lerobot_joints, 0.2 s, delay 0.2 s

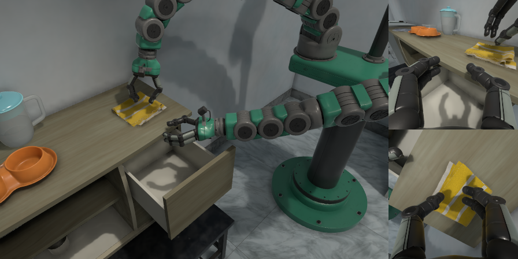R joints 25 21 -3 9 7 23 26, 815 -476 871, 24 -1 -97, 66 -73 17, 33, tips 0 -26 146, 12 25 147, -12 24 146. L joints 26 36 -35 3 151 4 -80, 837 -320 827, 64 -76 -12, -77 -64 -1, 50, tips 0 34 146, 12 -33 146, -12 -33 147. Camera 1279 233 1407, -55 -55 -64, -70 72 -2
{"right_j1.pos": 24.7, "right_j2.pos": 21.0, "right_j3.pos": -2.9, "right_j4.pos": 8.6, "right_j5.pos": 7.0, "right_j6.pos": 23.0, "right_j7.pos": 26.4, "right_grip.pos": 26, "right_thumb_x.pos": 0.0, "right_thumb_y.pos": -25.7, "right_thumb_z.pos": 145.5, "right_index_x.pos": 11.5, "right_index_y.pos": 25.0, "right_index_z.pos": 146.5, "right_middle_x.pos": -11.5, "right_middle_y.pos": 24.4, "right_middle_z.pos": 146.4, "left_j1.pos": 26.4, "left_j2.pos": 36.4, "left_j3.pos": -34.7, "left_j4.pos": 3.1, "left_j5.pos": 150.7, "left_j6.pos": 3.9, "left_j7.pos": -80.5, "left_grip.pos": 40, "left_thumb_x.pos": 0.0, "left_thumb_y.pos": 34.1, "left_thumb_z.pos": 145.6, "left_index_x.pos": 11.5, "left_index_y.pos": -32.9, "left_index_z.pos": 146.5, "left_middle_x.pos": -11.5, "left_middle_y.pos": -32.7, "left_middle_z.pos": 146.8}

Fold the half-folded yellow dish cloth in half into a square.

{"right_j1.pos": 27.3, "right_j2.pos": 19.4, "right_j3.pos": -4.6, "right_j4.pos": 10.9, "right_j5.pos": 8.5, "right_j6.pos": 22.4, "right_j7.pos": -5.1, "right_grip.pos": 27, "right_thumb_x.pos": 0.0, "right_thumb_y.pos": -26.1, "right_thumb_z.pos": 145.3, "right_index_x.pos": 11.5, "right_index_y.pos": 25.3, "right_index_z.pos": 146.2, "right_middle_x.pos": -11.5, "right_middle_y.pos": 24.7, "right_middle_z.pos": 146.3, "left_j1.pos": 26.5, "left_j2.pos": 36.4, "left_j3.pos": -34.8, "left_j4.pos": 3.1, "left_j5.pos": 150.7, "left_j6.pos": 3.8, "left_j7.pos": -80.6, "left_grip.pos": 39, "left_thumb_x.pos": 0.0, "left_thumb_y.pos": 33.6, "left_thumb_z.pos": 145.3, "left_index_x.pos": 11.5, "left_index_y.pos": -33.0, "left_index_z.pos": 146.4, "left_middle_x.pos": -11.5, "left_middle_y.pos": -32.8, "left_middle_z.pos": 146.8}
